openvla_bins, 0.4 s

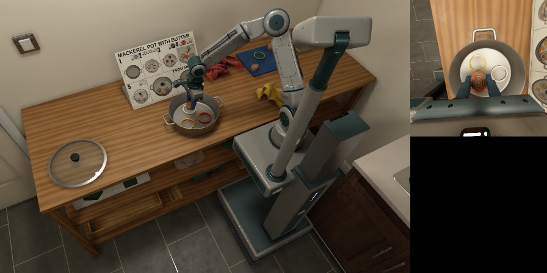R -68 -153 1413, -15 63 76, -46 -73 51, 34. Base. Camera 1207, 3 -58 -81

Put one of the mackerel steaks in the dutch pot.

115 169 172 128 128 128 75 128 128 128
